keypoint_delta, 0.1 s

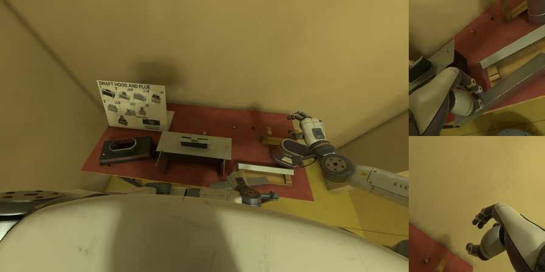R 366 459 346, -3 70 71, -3 -71 70, 41, tips 15 19 124, 24 75 126, 6 74 125, -10 40 66, -21 40 59. L 161 702 160, 0 100 0, 6 0 -100, 1, tips 15 -37 124, 24 -52 126, 6 -55 126, -10 -40 66, -21 -39 60. Base. Camera 776, 0 85 53, 100 0 0

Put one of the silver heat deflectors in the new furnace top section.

R500500500500503497500497503t500500500m500500500r500500500l499500500 L500501484482501452511499552t500527500i501471500m500474500r500500500l500500500
